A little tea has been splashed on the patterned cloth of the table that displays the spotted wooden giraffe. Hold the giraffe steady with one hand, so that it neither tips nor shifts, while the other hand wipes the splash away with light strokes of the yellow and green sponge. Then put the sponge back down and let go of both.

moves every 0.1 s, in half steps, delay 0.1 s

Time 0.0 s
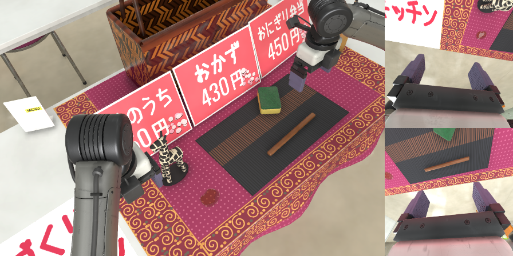C553 R558643396500600500580500560094e633631392 L456630312500600500580500560094e462618239

hold
R498502501 L500500503503504500500
R497504503501502502500e504492502 L499502508504508499500e497494497
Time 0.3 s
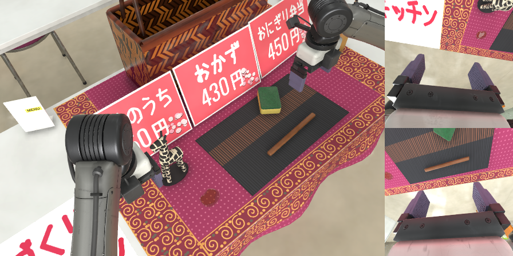C553 R558644396500600500580500560094e633631392 L456630313500600501581499558094e462619238

R494506505504506502500e505486503 L496504517507516499500
R494508511506510500500e505484503 L494506524511526498500e496486495
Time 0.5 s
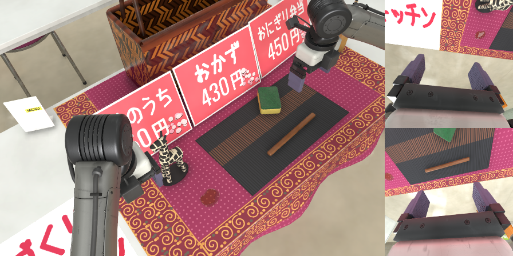C553 R558644397499600502582500558094e634629392 L456631315501600504585497553094e461618238

R490514516507512502500e504488502 L494508529516532497500e499482493
R486518517508514503500e504486502 L491506529517532498500e499488496
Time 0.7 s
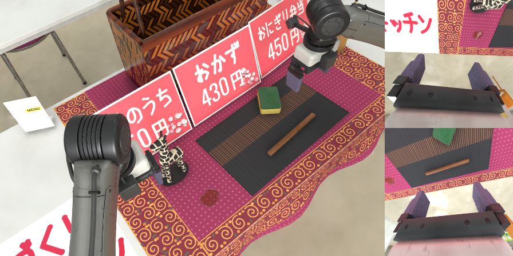C553 R556646399499600504584499554094e634628393 L455632318503599510591493542094e461616238

R484522519511516504500e505478503 L492508528517532498500e497502503
R486520520511516504500e503476503 L494508529516532497500
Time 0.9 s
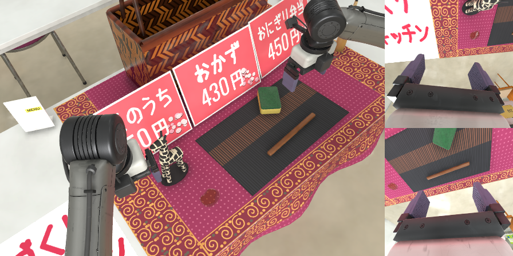C553 R555648400498600507587498550094e634626393 L454632320504599514594491533094e461616238

R487520519511516504500e501486502 L495506531516532497500
R484520519511516504500e494496500 L495506531517532498500
